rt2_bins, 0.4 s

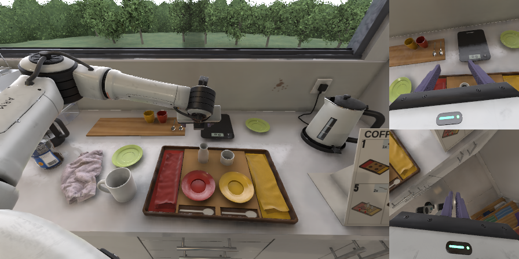R 326 -302 149, 14 -5 -99, -31 -95 0, 10. L 590 242 160, 59 31 -74, 46 -89 -1, 88. Base. Head 26 39. Camera 147 37 525, 70 34 -63, 44 -90 0

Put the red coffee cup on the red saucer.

0 128 128 128 128 128 128 235 155 187 122 129 123 174 96 128 128 128 128 128
